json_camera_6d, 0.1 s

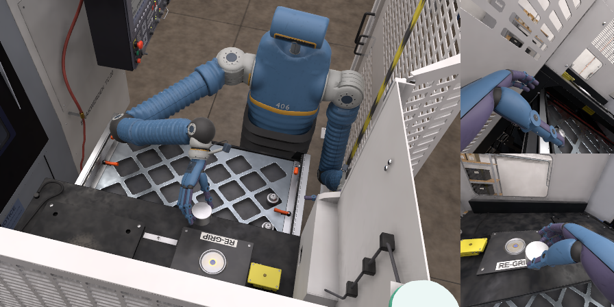R -67 163 1354, 38 85 36, -68 52 -52, 68, tips 6 32 147, 24 126 137, 7 103 142, -11 100 137. L 308 215 1581, -95 26 -17, -30 -72 62, 116, tips 15 27 139, 23 -111 142, 6 -111 142, -11 -111 137. Camera 1460, 7 -62 -78
{"right": {"position": [-0.067, 0.163, 1.354], "rotation": [0.633, 0.046, -0.773, -0.677, 0.517, -0.524], "gripper": 0.068, "thumb": [0.006, 0.032, 0.147], "index": [0.024, 0.126, 0.137], "middle": [0.007, 0.103, 0.142], "ring": [-0.011, 0.100, 0.137]}, "left": {"position": [0.308, 0.215, 1.581], "rotation": [-0.040, -0.642, -0.765, -0.303, -0.722, 0.622], "gripper": 0.116, "thumb": [0.015, 0.027, 0.139], "index": [0.023, -0.111, 0.142], "middle": [0.006, -0.111, 0.142], "ring": [-0.011, -0.111, 0.137]}}

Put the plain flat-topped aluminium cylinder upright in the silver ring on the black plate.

{"right": {"position": [-0.063, 0.205, 1.335], "rotation": [0.554, 0.108, -0.825, -0.777, 0.424, -0.466], "gripper": 0.053, "thumb": [0.011, 0.066, 0.139], "index": [0.024, 0.126, 0.137], "middle": [0.006, 0.088, 0.142], "ring": [-0.009, 0.083, 0.137]}, "left": {"position": [0.308, 0.214, 1.581], "rotation": [-0.038, -0.643, -0.765, -0.303, -0.722, 0.622], "gripper": 0.116, "thumb": [0.015, 0.027, 0.139], "index": [0.023, -0.111, 0.142], "middle": [0.006, -0.111, 0.142], "ring": [-0.011, -0.111, 0.137]}}
